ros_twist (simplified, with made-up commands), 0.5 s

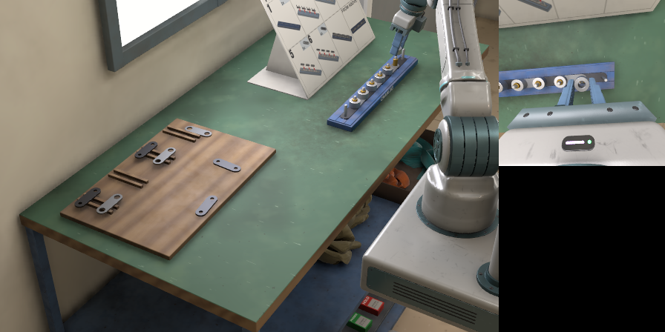R 443 -582 80, 23 -1 -97, -1 -100 1, 28. Base. Camera -254 1257 1058, 44 -69 -58, -85 -53 -2

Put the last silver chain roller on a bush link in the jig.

twist: {linear: {x: -0.002, y: -0.001, z: -0.016}, angular: {x: 0.00, y: 0.00, z: 0.00}}
gripper: {position: 0.017}
cmd_vel: {linear: {x: 0.000, y: 0.000}, angular: {z: 0.000}}
